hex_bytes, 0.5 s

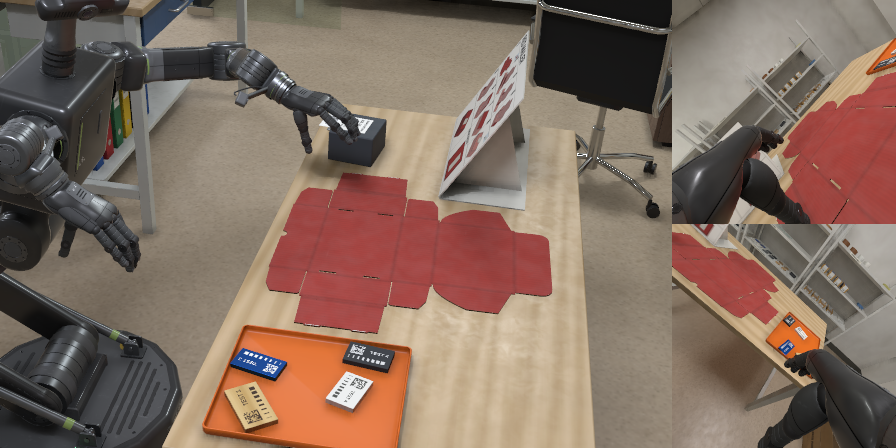R -357 839 1229, 0 100 0, 99 0 -11, 96, tips 15 -12 123, 21 106 124, 4 106 125, -13 107 122, -28 104 102. L 17 876 1729, 46 87 -17, -74 48 47, 96, tips 15 12 123, 21 -106 124, 4 -106 125, -13 -107 122, -28 -104 102. Base. Camera 1017, 2 53 85, 100 -4 0

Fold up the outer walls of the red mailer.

804A5E94B79A7BD710000800800800800800800800800800800800800800800800800800800800800800000800800800800800800800800800800800800800800800800800800
